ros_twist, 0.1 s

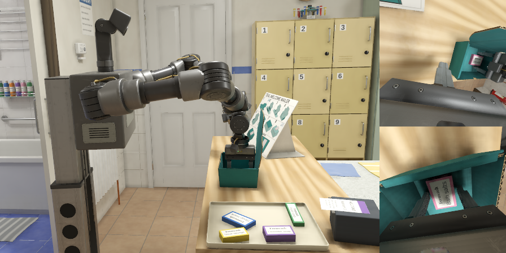R 554 -141 20, 0 0 -100, -98 20 0, 67. L 587 108 117, 13 -40 -91, -19 -91 38, 0. Base. Camera 318 -1365 472, 4 98 -20, 100 -5 -3

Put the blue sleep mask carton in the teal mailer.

right_twist: {linear: {x: -0.006, y: 0.005, z: 0.127}, angular: {x: 0.00, y: 0.00, z: 0.00}}
right_gripper: {position: 0.067}
left_twist: {linear: {x: 0.000, y: 0.000, z: 0.000}, angular: {x: 0.00, y: 0.00, z: 0.00}}
left_gripper: {position: 0.000}
cmd_vel: {linear: {x: 0.000, y: 0.000}, angular: {z: 0.00}}
